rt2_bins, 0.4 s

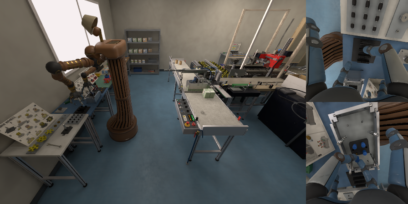R 414 17 160, -1 0 -100, -56 83 0, 8, tips 0 -13 178, 116 0 177, 1 14 178, -115 0 177. L 387 388 198, 0 0 -100, 61 79 0, 59, tips 0 40 179, 140 0 163, 0 -39 179, -145 0 159. Base. Camera -602 1650 1101, -1 -82 -58, -100 1 0

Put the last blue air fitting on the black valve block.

0 128 128 120 128 128 128 255 128 128 128 127 128 128 127 128 128 128 128 128 128 128 128 128 128 128 178 128 128 128 128 128 128 128 128 128 128 128 128 128 128 128
